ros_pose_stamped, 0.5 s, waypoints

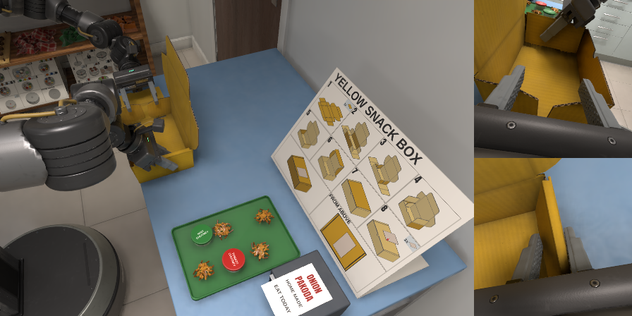R 585 -115 840, 57 0 -82, -1 -100 -1, 30. L 561 98 878, 1 -96 -27, -100 -1 -1, 70. Base. Camera 540 -703 1528, 24 59 -77, 93 -37 0
right_pose: {position: {x: 0.5847, y: -0.1149, z: 0.8400}, orientation: {x: -0.955, y: 0.007, z: -0.297, w: 0.001}}
right_gripper: {position: 0.0295}
left_pose: {position: {x: 0.5609, y: 0.0984, z: 0.8778}, orientation: {x: 0.563, y: -0.562, z: 0.434, w: 0.423}}
left_gripper: {position: 0.0698}
base: {forward: 0.0000, left: 0.0000, turn_left: 0.000}

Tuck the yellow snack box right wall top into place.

right_pose: {position: {x: 0.5854, y: -0.1157, z: 0.8396}, orientation: {x: -0.956, y: 0.006, z: -0.293, w: 0.000}}
right_gripper: {position: 0.0299}
left_pose: {position: {x: 0.5606, y: 0.0981, z: 0.8680}, orientation: {x: 0.566, y: -0.562, z: 0.430, w: 0.424}}
left_gripper: {position: 0.0499}
base: {forward: -0.0002, left: 0.0000, turn_left: 0.000}
